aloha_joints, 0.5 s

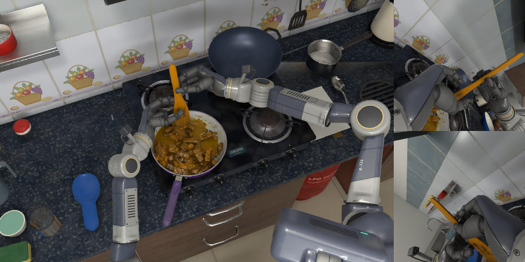R joints 28 109 -111 69 -128 -24 -32, 653 40 430, -7 100 -3, 100 7 5, 0, tips 15 38 124, 21 54 126, 4 51 126, -12 48 120, -27 49 109. L joints 34 56 -46 81 88 -43 58, 639 57 359, 7 -100 1, -99 -7 14, 35, tips 15 -22 124, 23 -71 125, 6 -72 125, -10 -40 66, -21 -39 59. Torso joints 601. Base. Camera -46 237 1351, 50 -18 -85, -37 -93 -2
[0.589, 0.975, -0.796, 1.416, 1.530, -0.758, 1.019, 0.36, 0.015, -0.022, 0.124, 0.023, -0.071, 0.125, 0.006, -0.072, 0.125, -0.010, -0.040, 0.066, -0.021, -0.039, 0.059, 0.482, 1.898, -1.929, 1.197, -2.242, -0.427, -0.550, 0.00, 0.015, 0.038, 0.124, 0.021, 0.054, 0.126, 0.004, 0.051, 0.126, -0.012, 0.048, 0.120, -0.027, 0.049, 0.109, 0.601, 0.000, 0.000, 0.000]

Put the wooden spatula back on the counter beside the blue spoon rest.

[0.588, 0.975, -0.796, 1.415, 1.529, -0.757, 1.018, 0.24, 0.015, -0.028, 0.124, 0.023, -0.064, 0.125, 0.006, -0.065, 0.125, -0.010, -0.040, 0.066, -0.021, -0.040, 0.059, 0.482, 1.899, -1.929, 1.197, -2.242, -0.427, -0.549, 0.00, 0.010, 0.063, 0.112, 0.020, 0.038, 0.119, 0.004, 0.045, 0.123, -0.011, 0.041, 0.116, -0.027, 0.049, 0.109, 0.601, 0.000, 0.000, 0.000]
